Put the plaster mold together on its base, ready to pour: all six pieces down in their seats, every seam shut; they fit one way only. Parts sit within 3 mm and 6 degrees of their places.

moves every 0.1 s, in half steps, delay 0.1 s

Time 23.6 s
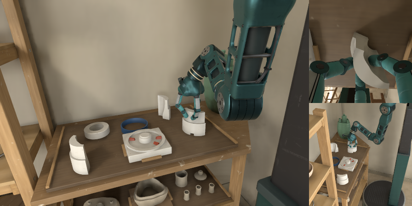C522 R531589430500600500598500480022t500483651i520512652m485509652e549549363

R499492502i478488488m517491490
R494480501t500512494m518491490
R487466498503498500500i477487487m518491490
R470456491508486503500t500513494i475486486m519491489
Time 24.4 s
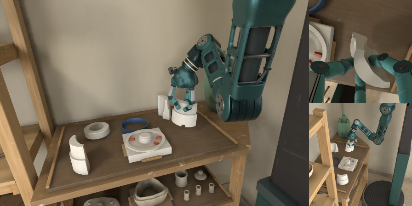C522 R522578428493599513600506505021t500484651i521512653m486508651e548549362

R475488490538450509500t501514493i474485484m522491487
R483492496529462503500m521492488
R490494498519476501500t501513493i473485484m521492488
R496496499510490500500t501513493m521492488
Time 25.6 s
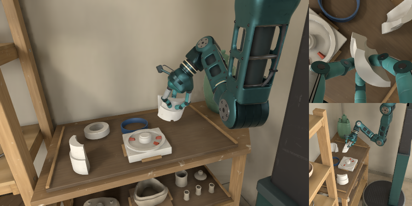C522 R513575429479590537587500549020t500485651i521512653m486508651e548550355

R469496505542454485500t501512494m522495489
R476496503543450481500t501512494m522495489
R480496501540450477500t501512494m521495488
R480498501540450474500t501512494i472484482m521496488
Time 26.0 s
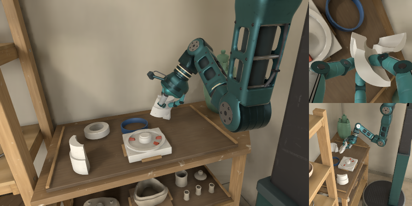C522 R507575430473579555564472572020t500485651i521512653m486508651e548550353

R482498502539450471500t501511494m521496489
R483498500536450469500t501511494m521496489
R484496499536452466500t501511494m521496489
R487496498534452465500t501511495m521497489
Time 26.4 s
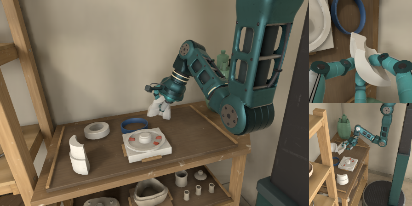C522 R503574431467569564527442577020t500485650i521512653m486508651e548550350

R487496498532450461500t501511495m521497489
R488498499530450460500t501510495m521497490
R487498501529452459500t501510495m521497490
R487498501527452458500t501510495m521498490
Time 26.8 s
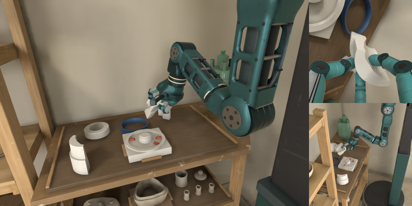C522 R500574431462564567482424562020t500485650i521512653m486508651e548550350

R486496500525452457500t502510495m521498490
R487496498523452457500t502510495i471484481m521498490
R487496498519452455500t502510495m521498490
R487496498518452454500t502510495m521499490
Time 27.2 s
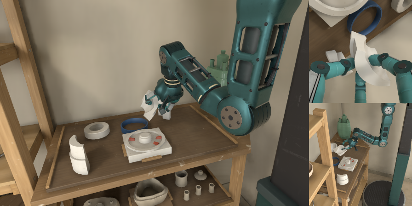C522 R497574431458565564440428534020t500485650i521512653m486508651e547550351

R484496499516452453500t502510495m521499490
R484496499512452452500t502509496m520499490
R485496497509454452500t502509496m520499491
R485496497506454453500t502509496m520499491
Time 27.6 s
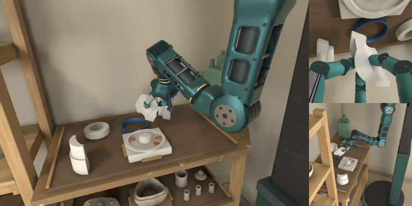C522 R494573430461573556412453501020t500484651i521512653m486508651e543550354

R485496497502452452500t502509496m520499491
R482494497499452453500t502510496m520499491
R481494496495454455500t502510496m520499491
R479496495489454456500t502510495m520499490
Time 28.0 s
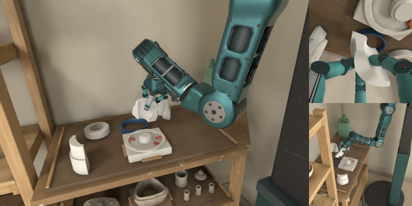C522 R491573429472585544406486468020t500484651i521512653m486508651e537549358

R477496494485452458500t502510495m520499491
R477496494481452460500t502510495m520500491
R477496494476450464500t502509495i471483480m520500490
R479494495474448467500t502509495m520500490
